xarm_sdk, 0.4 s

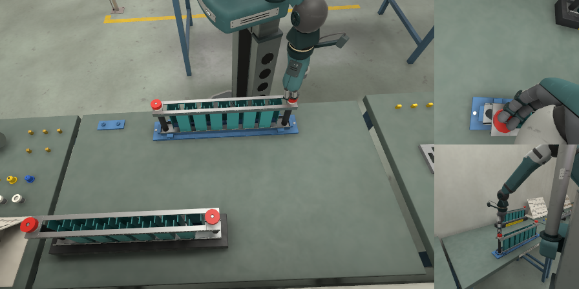R 9 483 197, -51 -29 -81, 68 44 -59, 43, tips 15 18 124, 24 75 125, 6 76 125. Base. Camera 420 900 773, -16 -48 -86, -93 38 -4
arm.set_servo_cartesian([8.9, 483.4, 196.5, -143.9, -1.5, 121.8])
arm.set_gripper_position(377)
arm.move_thumb(15.2, 18.0, 124.3)
arm.move_index(23.8, 75.5, 125.3)
arm.move_middle(6.4, 75.7, 125.1)
base.move(0.0, 0.0, 0.0)

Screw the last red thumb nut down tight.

arm.set_servo_cartesian([14.7, 478.2, 189.5, -164.2, -4.9, 170.4])
arm.set_gripper_position(381)
arm.move_thumb(15.3, 17.7, 124.3)
arm.move_index(23.7, 75.9, 125.8)
arm.move_middle(6.4, 75.6, 125.1)
base.move(-0.1, 0.0, 0.0)
